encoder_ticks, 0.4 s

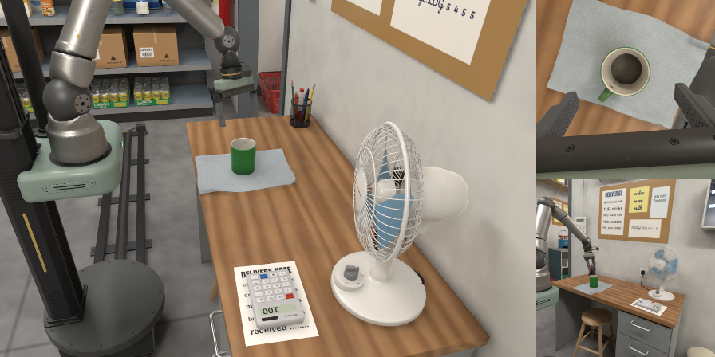R joints -48 26 -48 116 8 41 64, 500 9 177, 10 -24 -97, -92 -40 0, 110. Torso joints 471. Base. Camera 279 -1102 709, 23 80 -55, 97 -25 4
1503,2343,1497,3366,2137,2518,2778,110,471,0,0,2048

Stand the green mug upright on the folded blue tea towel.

done
